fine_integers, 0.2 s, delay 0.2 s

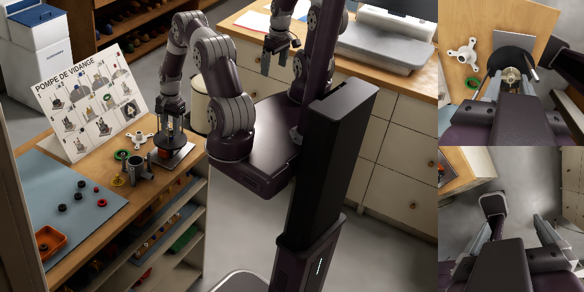R 277 -306 310, 0 0 -100, 0 -100 0, 94. L 455 29 115, -1 1 -100, -98 -20 1, 41. Base. Camera -576 998 1159, 50 -61 -62, -74 -67 6
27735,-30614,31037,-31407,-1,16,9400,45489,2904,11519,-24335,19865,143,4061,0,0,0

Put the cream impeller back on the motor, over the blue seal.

27848,-30685,30982,-31407,0,13,9400,45706,2742,10216,-24254,19971,38,5286,2,-6,-6
